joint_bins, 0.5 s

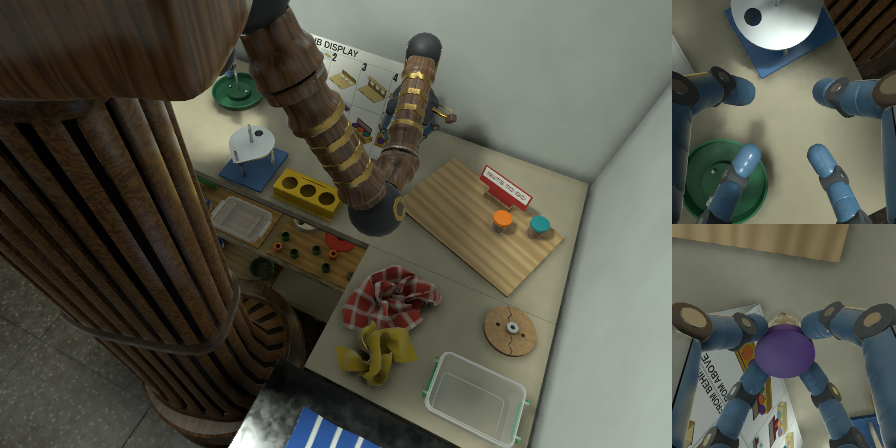R joints -70 -30 83 112 30 -104 -110, 457 -511 182, 1 -1 -100, -28 96 -1, 46, tips 0 -32 178, 34 0 178, 0 34 179, -33 0 178. L joints -65 55 97 100 -50 -116 -36, 538 66 239, -31 -32 -90, -95 3 31, 72, tips 0 46 179, 46 0 179, 0 -45 179, -46 0 178. Torso joints 644. Base. Camera -476 -468 1099, 55 9 -83, 19 -98 3

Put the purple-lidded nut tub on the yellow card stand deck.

160 126 56 169 118 125 158 41 128 128 128 128 128 128 128 128 128 128 128 128 128 128 128 128 128 128 128 94 128 128 128 128 128 128 128 128 128 128 128 128 128 128 128 128
